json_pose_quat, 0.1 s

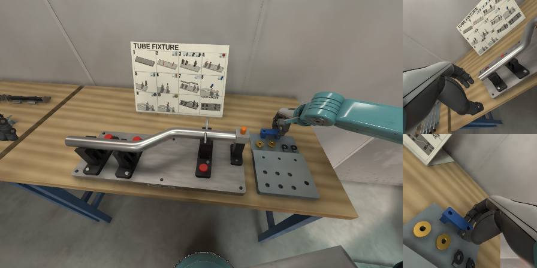R 504 -378 898, 0 0 -100, 97 -26 0, 21, tips 15 29 124, 24 65 125, 6 65 126. L 399 361 1097, 0 0 -100, -98 17 0, 50, tips 15 -14 125, 24 -80 126, 7 -79 125. Base. Camera 155 -13 1337, 66 -11 -75, -17 -99 0
{"right": {"position": [0.504, -0.378, 0.898], "rotation": [0.000, -0.793, -0.609, 0.000], "gripper": 0.021, "thumb": [0.015, 0.029, 0.124], "index": [0.024, 0.065, 0.125], "middle": [0.006, 0.065, 0.126]}, "left": {"position": [0.399, 0.361, 1.097], "rotation": [0.002, -0.643, 0.766, 0.000], "gripper": 0.050, "thumb": [0.015, -0.014, 0.125], "index": [0.024, -0.080, 0.126], "middle": [0.007, -0.079, 0.125]}, "base": [0.000, 0.000, 0.000]}

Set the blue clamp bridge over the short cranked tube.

{"right": {"position": [0.505, -0.376, 0.934], "rotation": [0.000, -0.757, -0.653, 0.000], "gripper": 0.006, "thumb": [0.017, 0.049, 0.118], "index": [0.022, 0.055, 0.122], "middle": [0.005, 0.053, 0.122]}, "left": {"position": [0.399, 0.362, 1.097]}}
